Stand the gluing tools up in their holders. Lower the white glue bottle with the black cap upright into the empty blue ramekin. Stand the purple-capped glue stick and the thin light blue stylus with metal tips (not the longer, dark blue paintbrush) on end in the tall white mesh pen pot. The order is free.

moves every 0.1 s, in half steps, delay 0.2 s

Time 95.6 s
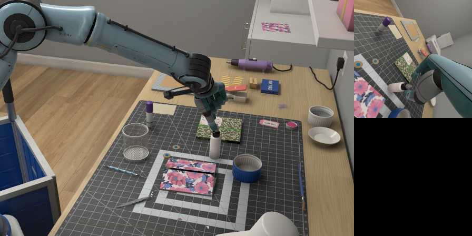C530 R530670531536593498504500600024t517527648i518585650m507552588r488548579l474547571e415574474

R510526500t500505500i500493500
Rt500505500i500494500
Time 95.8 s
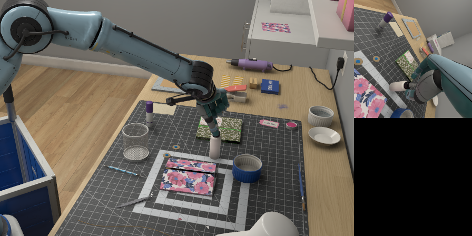C530 R531675531535593498504500600020t517529648i518583650m507552588r488548579l474547571e418576475

Rt500504500i500493500
R500502500t500504500i500493500
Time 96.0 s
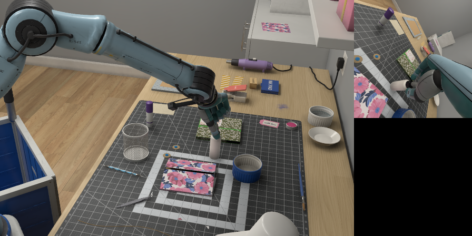C530 R532678531536593498504500600015t518533648i518579650m507552588r488548579l474547571e420577475

Rt500501499i500496499
Rt501506498i501494498m500500499r500500499l501500499
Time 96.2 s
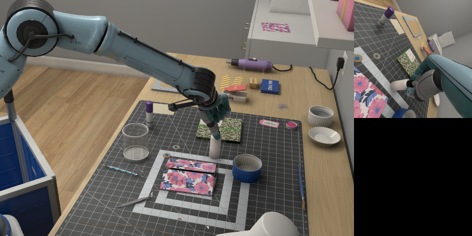C530 R533678531536593498504500600011t517535648i518575650m507552588r488548579l474547571e420577475

Rt501511497i501491497m500500496r500500496l501500497
Rt502513497i502490497
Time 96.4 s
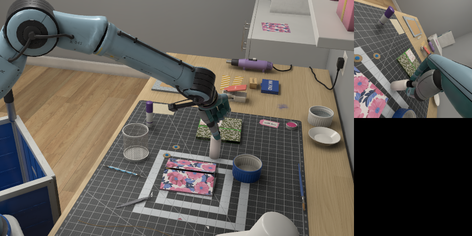C530 R533678531536593498504500600011t517534648i518574650m507552588r488548579l474547571e420577475

Ri502489497m500500496r500500496l501500497
Rt501512497m500500496r500500497l501501497
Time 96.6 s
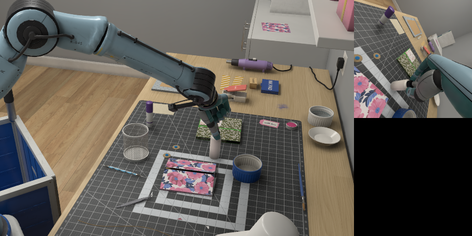C530 R533678531536593498504500600010t518535648i518573650m507552587r488548577l475547570e420577475

Rm500500496r500500497l501501497
Rm500500496r500500497l500501497
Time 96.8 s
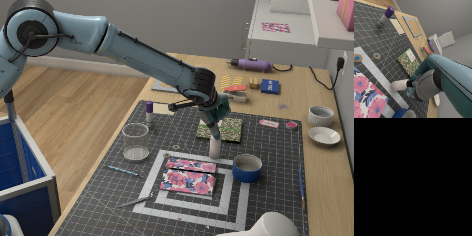C530 R533678531536593498504500600009t518536648i519573650m507552584r488548575l475547568e420577475

R500488500m500500496r500501497l500500497
R501464498
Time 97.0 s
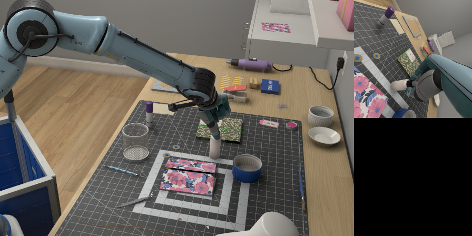C530 R533678531536593498504500600009t518536648i519573650m507552582r488548573l475547566e420577475

R510436490500502500500m500500497r500501497l500501497
R526412475500504500500m500501497
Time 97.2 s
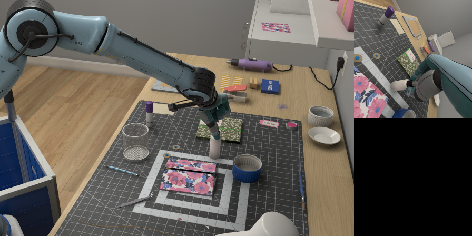C530 R533678531536593498504500600010t518536648i519573650m508552579r488548571l475548564e420577475

R546416453500508500500
R568436432500514500500m500501498r499501498l500501499
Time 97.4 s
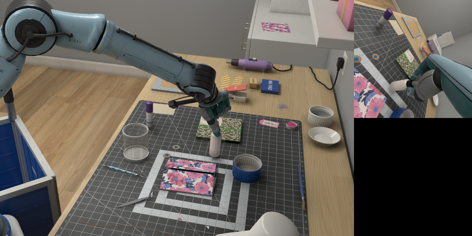C530 R533674531536593498504500600009t518536648i519573650m508552578r489548570l475548563e419576475

R582466418500516500500
R589484413500518500500
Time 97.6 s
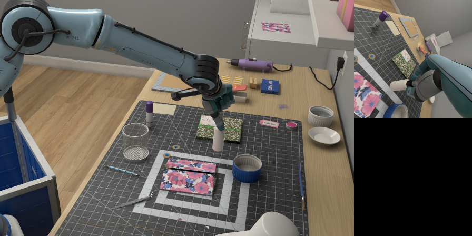C530 R536667528536593498506500600010t518536648i519573650m508553576r489549568l474549561e418575474

R581494419498516499500r500502499
R567498433498512499500
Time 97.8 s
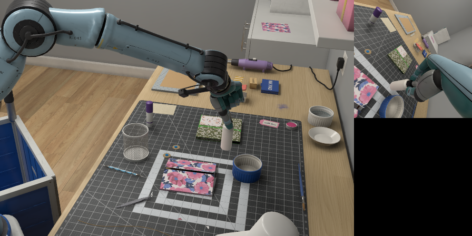C530 R544663520535593496511500599010t518536648i519573650m508554575r488549567l474549561e423578471

R548498454498508499500
hold
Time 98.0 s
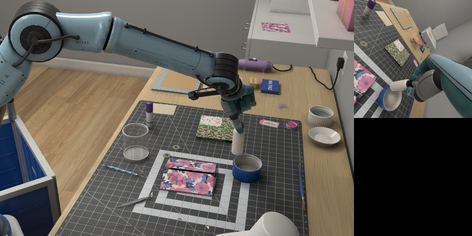C530 R551663513535593494516500599010t518536648i519573650m508554575r488550567l474550561e427580469

hold
hold
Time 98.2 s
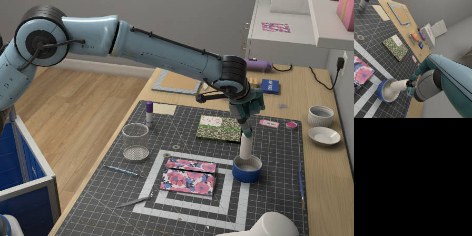C530 R554663510535593494518500598010t518536648i519573650m508554575r488551566l474550561e429581468

R501498498
hold
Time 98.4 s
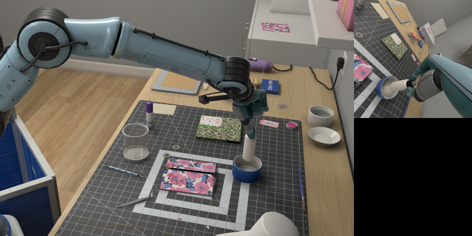C530 R555663509535593493518500598010t518536648i519573650m508554575r488551566l474550561e429581468

hold
hold
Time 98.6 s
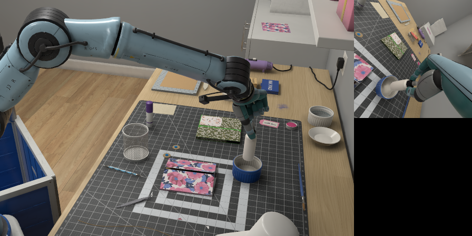C530 R555663509535593493518500598010t518536648i519573650m508554575r488551566l474550561e429581468

R498522499
R498546499
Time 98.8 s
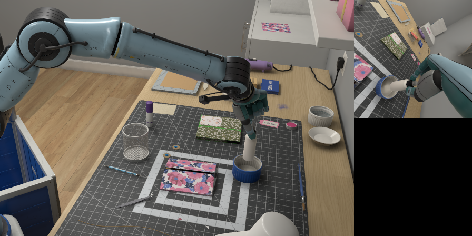C530 R555663509535593493518500598010t518536648i519573650m508554575r488551566l474550561e429581468

R500564497
R500566497
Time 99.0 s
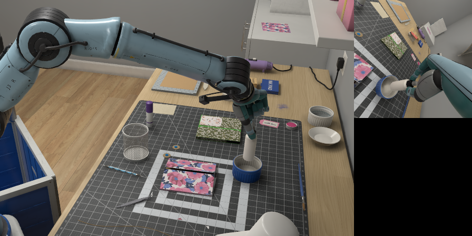C530 R555663509535593493518500598010t518536648i519573650m508554575r488551566l474550561e429581468

R498556499
R498542499
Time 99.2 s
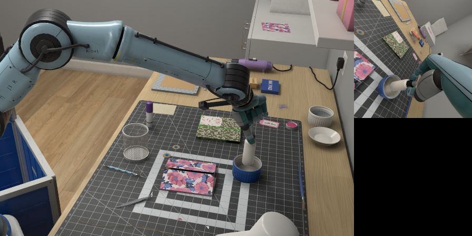C530 R555668509535593493518500598010t518536648i519573650m508554575r488551566l474550561e430582468

R500524500
hold
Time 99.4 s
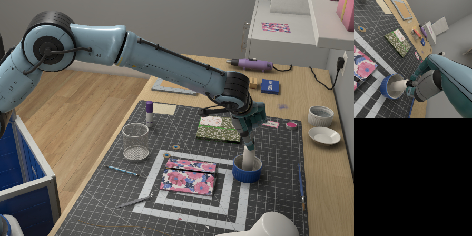C530 R555674508535593493518500598010t518536648i519573650m508554575r488551566l474550561e432583469

hold
hold
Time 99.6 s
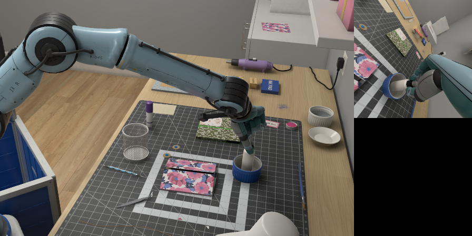C530 R555676508535593493518500598010t518536648i519573650m508554575r488551566l474550561e432584469

R498498499t502509498i501492497
Rt500503499i500497499
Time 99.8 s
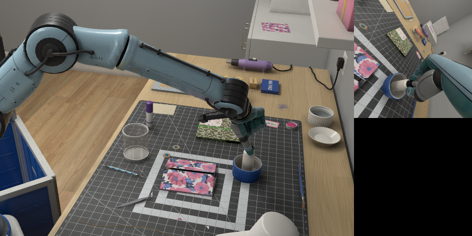C530 R555676508535593493518500598010t518536648i519573650m508554575r488551566l474550561e432584469

Rt500499500i500501500
R500498500
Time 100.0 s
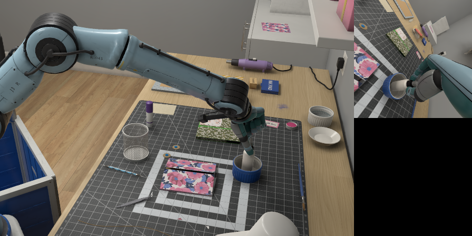C530 R555676508535593493518500598010t518536648i519573649m508554575r488551566l474550561e432584469

Rt500499500i500501500
Rt500499500i500501500
